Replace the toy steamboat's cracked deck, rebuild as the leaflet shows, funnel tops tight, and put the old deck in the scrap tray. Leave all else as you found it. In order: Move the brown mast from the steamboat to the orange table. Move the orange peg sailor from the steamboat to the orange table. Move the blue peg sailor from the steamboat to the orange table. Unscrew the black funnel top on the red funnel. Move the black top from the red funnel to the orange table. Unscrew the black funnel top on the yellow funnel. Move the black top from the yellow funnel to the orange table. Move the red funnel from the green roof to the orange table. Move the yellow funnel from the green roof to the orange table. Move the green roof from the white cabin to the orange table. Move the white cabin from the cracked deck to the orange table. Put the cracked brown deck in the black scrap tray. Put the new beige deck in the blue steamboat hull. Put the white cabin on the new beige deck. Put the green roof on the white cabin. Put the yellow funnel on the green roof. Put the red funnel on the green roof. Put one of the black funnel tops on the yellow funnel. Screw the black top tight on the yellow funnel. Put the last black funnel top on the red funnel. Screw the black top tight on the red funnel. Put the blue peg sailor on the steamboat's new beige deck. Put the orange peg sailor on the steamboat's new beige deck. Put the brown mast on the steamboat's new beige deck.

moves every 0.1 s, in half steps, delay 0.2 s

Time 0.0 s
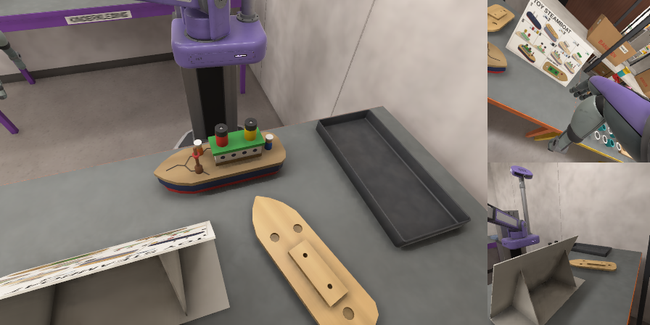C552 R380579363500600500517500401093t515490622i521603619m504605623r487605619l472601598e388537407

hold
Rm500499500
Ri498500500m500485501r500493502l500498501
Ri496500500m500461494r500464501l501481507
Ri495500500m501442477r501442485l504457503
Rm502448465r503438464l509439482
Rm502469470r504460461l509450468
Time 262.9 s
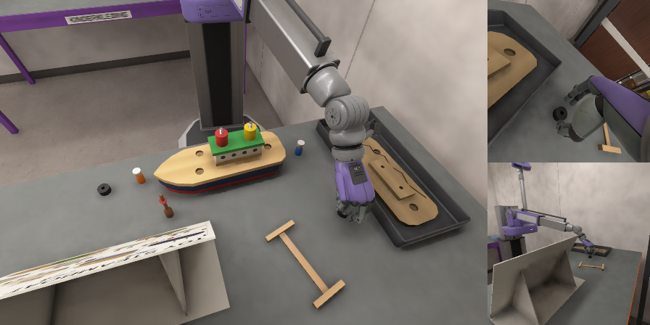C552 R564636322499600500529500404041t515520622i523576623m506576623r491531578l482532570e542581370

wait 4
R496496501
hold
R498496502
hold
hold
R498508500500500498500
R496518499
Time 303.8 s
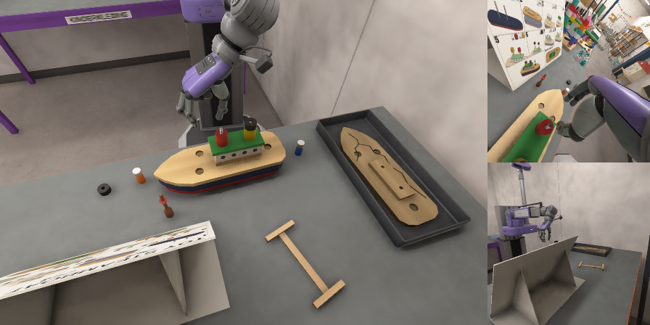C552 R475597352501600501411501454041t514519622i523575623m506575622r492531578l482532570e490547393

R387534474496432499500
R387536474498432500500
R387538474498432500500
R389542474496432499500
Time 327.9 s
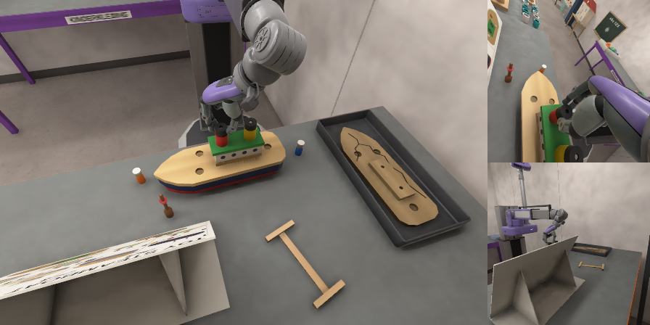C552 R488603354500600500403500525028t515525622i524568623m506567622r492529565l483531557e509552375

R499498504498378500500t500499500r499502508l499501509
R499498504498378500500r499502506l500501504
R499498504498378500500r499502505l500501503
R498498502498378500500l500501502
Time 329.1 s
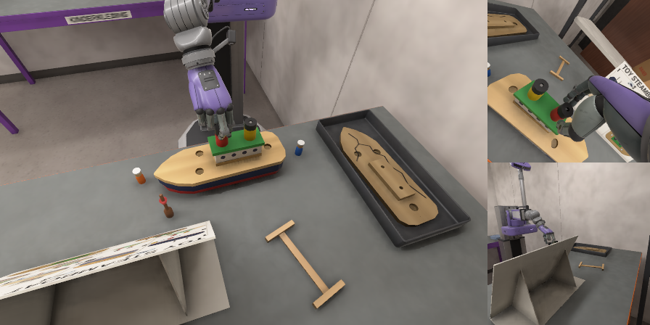C552 R488603354498600501561502420037t515521622i524573623m506574623r491531578l482532570e470552399

R498496500501378496500
R500498500503378496500t500503500i499497500m500497500
R498498500502378498500t500505500i499496500m500496500
R498498500502378498500
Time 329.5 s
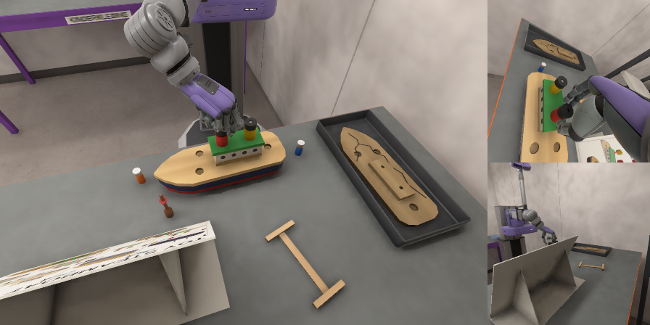C552 R488603354499600499600501491036t515521622i524573623m506573622r491531578l482532570e462552379

R500496500502378498500t500504500i500496500m500496500
R500496500504402499500t500503500i500496500m500496500
R500496500504448501500t500503500i500496500m500496500
Rt499504500i500496500m500496500
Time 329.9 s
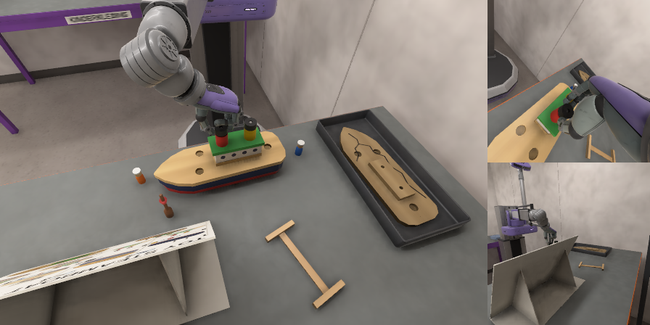C552 R488603354500600499577501564026t516527622i523567623m506568623r491531578l482532570e469552359

Rt499500500i500499500m501500500
Rt500505498i500497499m500498499r500499498l500500499
R500498502500506500500t501510497i499495499m500495498r500499496l501499497
R500498502500544500500t501513496i499494499m499493498l502499496
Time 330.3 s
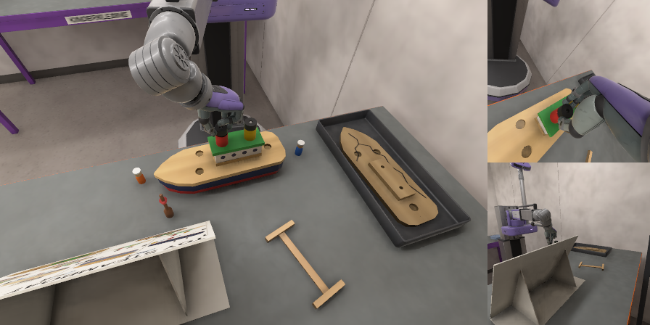C552 R488603354500600500572500569024t515527622i524566623m507567623r491531578l482532570e471552357

R498498502500586500500i499494499r500499496l502499496
R497498504498612500500i499493499m500493498r500499496l502500496
R500498502498618500500r500499496l501499496
R500498502498618498500i499493498r500499496l501499496
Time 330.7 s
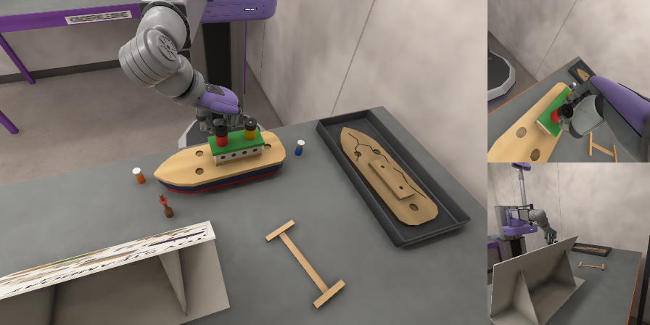C552 R488603354499600500596501528022t515529621i524565623m506567623r492530574l484531565e464552368

R498498502498620498500t502512496r500499496l500499496
R498498502498620500500
R498498502498620502500r500499496
R498498502498618502500r500499496l500501499
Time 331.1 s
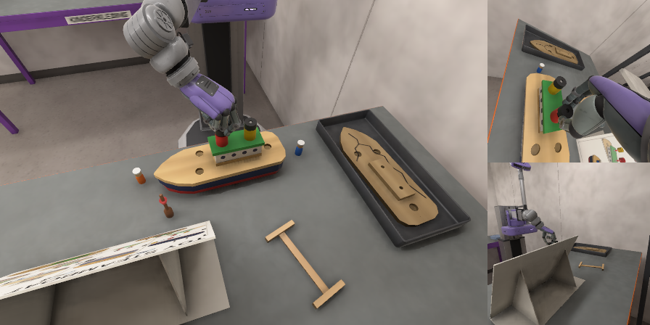C552 R488603354500600501586501449022t516529621i524565623m507566623r492529570l484530560e464552390

R498500502498618502500
R498500502498618502500r500500496l501501499
R498498502498618502500
R498498502498618502500
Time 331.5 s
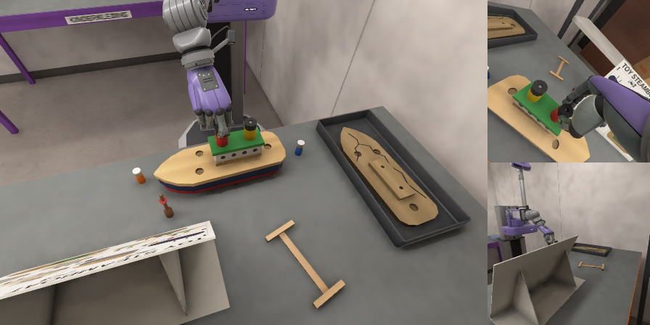C552 R488603354501600502522501403022t516529621i524566623m507566623r492528567l483530558e477552405

R498500502497618504500r500500497l500500499
R498500502499620504500
R498498502499620504500
R498498502500620502500
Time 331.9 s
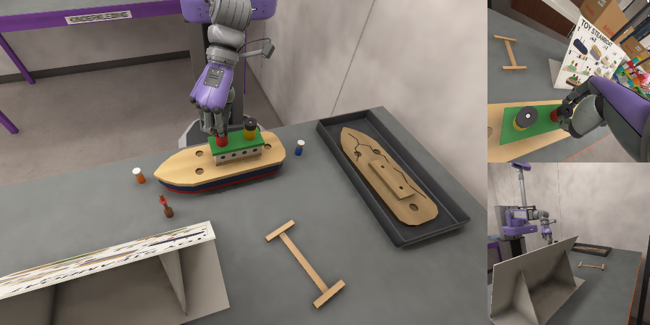C552 R488603354501600500445501417022t517529621i524566623m507566623r492528565l483531556e495552404

R496498501502618502500
R496498501502618502500
R498500502502618502500
R498500502502618500500
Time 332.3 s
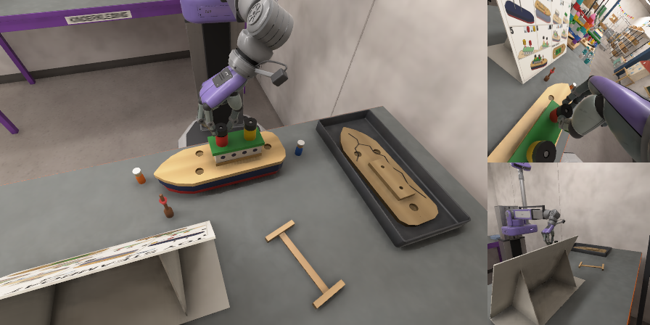C552 R488603354501600499401500484022t517528621i524565622m507565623r492528564l483531556e508552387

R498498502502612498500t499510497i499496499m499495498
R498498502502576500500t500503500i500498500m500498500r500500499
R498498502502536500500t500499500i500501500m500501500r500500501
R497498504502504498500r499500500
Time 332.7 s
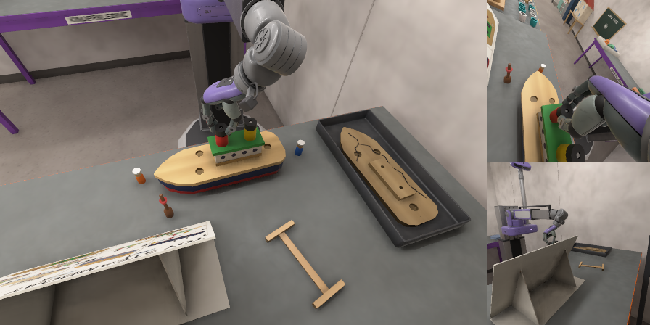C552 R488603354499600499415500552022t516528621i524565623m506566623r492528564l483531556e508552368

R498500502502486498500t501500500i500501500m500501500r500500499
R498500502500458500500t501500500i500501500m500501500r500500499
R498500502500432500500t500498500i500503500m500503500
R500498502500406500500t499495500i500505500m500506500r500500503l500500503
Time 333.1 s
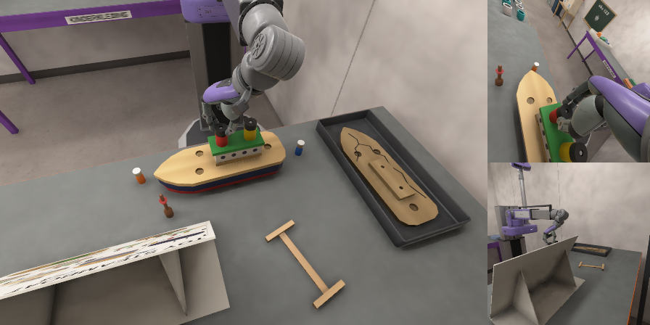C552 R488603354500600500411500545026t517526622i524566623m507567623r492528565l483531556e508552369

R498498502500388500500t498494500i500506500m500506500r500500505l499500508
R497498504498380500500t498497500r499502508l499500507
R499498504498378500500r499501506l499501509
R500496502498376500500i500501500
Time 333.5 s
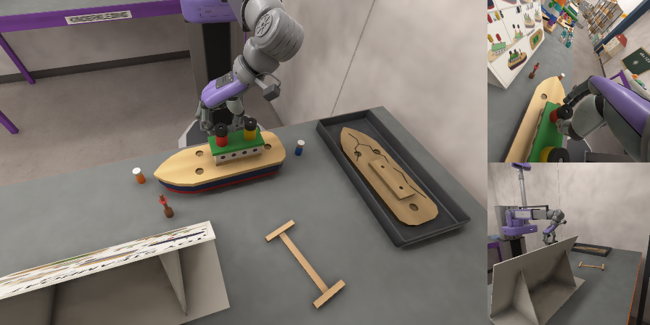C552 R488603354500600501403500477037t516521622i524572623m507573623r492528570l482530562e507552388

R498496502498376500500t500501500r500501503l500501506
R498498502498378498500r500501503
R498498502496380497500
R498496502496380497500r500501502l500501502
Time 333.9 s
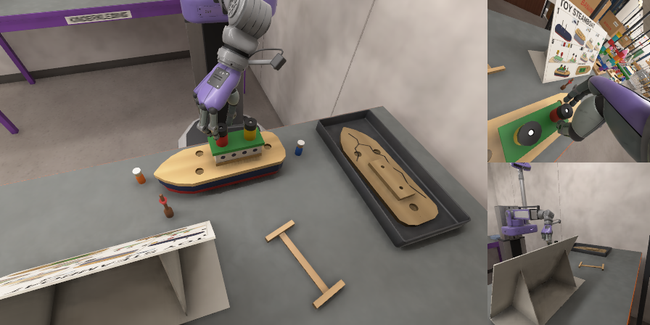C552 R488603354500600502453502412037t515521622i524573623m507574623r492530576l482531568e494552404

R496496501496378497500
R496496499498380498500
R496496499498378498500
R498496500499378496500
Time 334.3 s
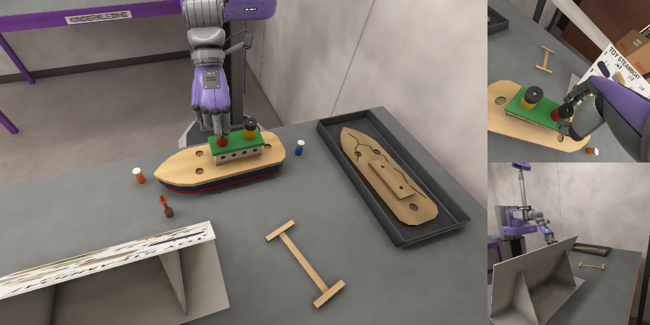C552 R488604355498600501533502405037t515522622i524573623m507574623r492531578l481532570e476552404

R498496500499378496500
R498498498501378496500
R498498498501378496500t500502500m500498500
R498498500502378498500t500505500i500497500m500495500
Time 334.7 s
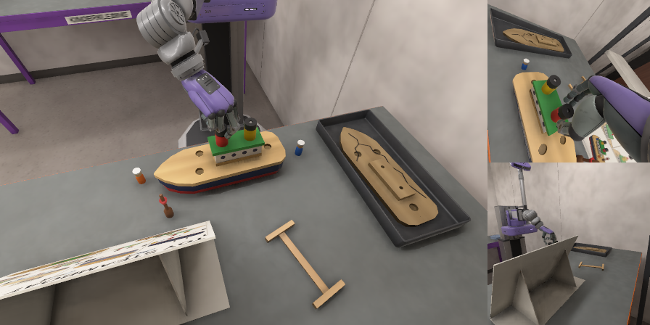C552 R488603354498600500592501461037t515522622i524573623m507574623r492531578l481532570e464552387

R498496500502378498500
R498496500502378498500t500504500m500495500
R500498500502386498500t500504500i500497500m500495500
R500498500502426500500t500504500m500495500
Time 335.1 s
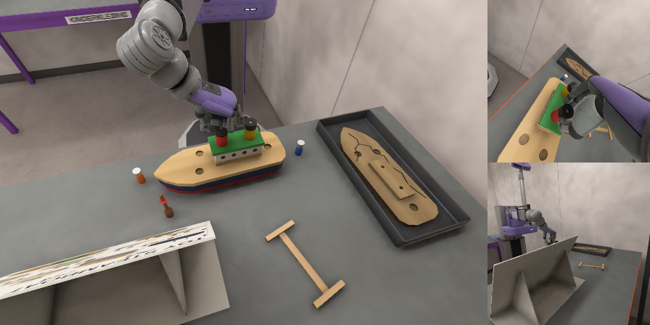C552 R488603354500600499591501542028t515526622i524570623m507569623r492531578l481532570e466552365

R500496500502468500500t500501500i500497500m500500499
R498496502502492500500t499499500i500497501m500501500
Ri500497500
Ri500495500
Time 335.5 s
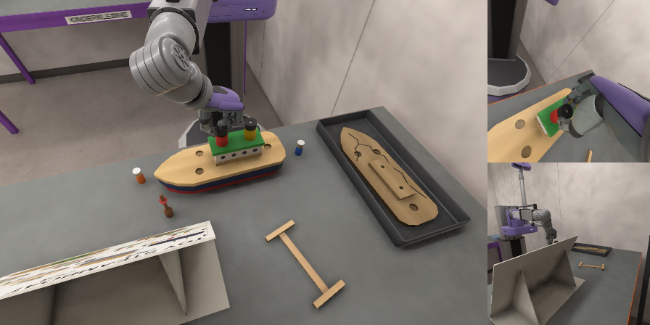C552 R488603354500600500572500569026t515527622i524567623m506568623r492531578l481532570e471552358

Rt500502500i499497500m500499500
Rt501507498i499496499m500496498r500500499l501500499
Rt501508498i499496499r500499496l502499496
hold
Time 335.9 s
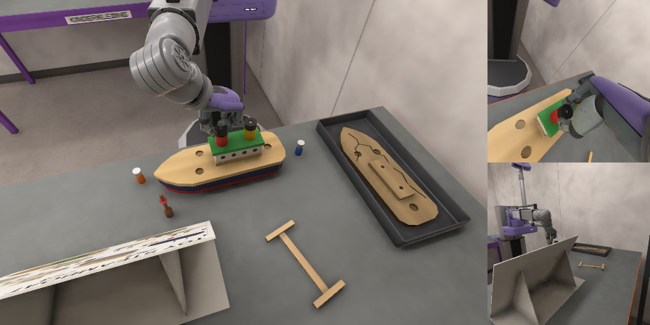C552 R488603354500600500572500570024t515527622i524566623m506568623r492531578l482532570e471552357

R500498502500524500500t500508498i499494499m500496499r500499496l502499496
R500498502500568500500t501509498i499493499m500495499r500499496l501499496
R498498502500602500500r500499496
R498498502498616500500t501510497m499494499r500499496l501500496
